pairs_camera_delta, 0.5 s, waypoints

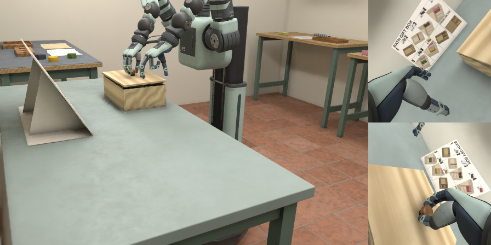R -213 -216 1459, -2 94 34, -60 26 -76, 22, tips 13 22 104, 20 55 105, 6 58 105, -8 36 46. L -104 -172 1232, -2 94 34, 88 -14 44, 76, tips 12 5 104, 20 -84 105, 5 -83 105, -8 -34 56. Base. Camera 423, 2 -94 -34

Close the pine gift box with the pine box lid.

R: position x=+2 y=-2 z=+0 rotation rx=-0.6 ry=+0.9 rz=+1.2 grip=-15 thumb thumb_x=+1 thumb_y=+17 thumb_z=-5 index index_x=-1 index_y=-7 index_z=-2 middle middle_x=+0 middle_y=-10 middle_z=-4 ring ring_x=+0 ring_y=+0 ring_z=+0 | L: position x=+0 y=+0 z=+0 grip=+1 thumb thumb_x=+0 thumb_y=+0 thumb_z=-1 index index_x=+0 index_y=+1 index_z=+0 middle middle_x=+1 middle_y=-1 middle_z=+0 ring ring_x=+0 ring_y=+0 ring_z=+0 | base forward=+0 left=+0 turn_left=+0.0
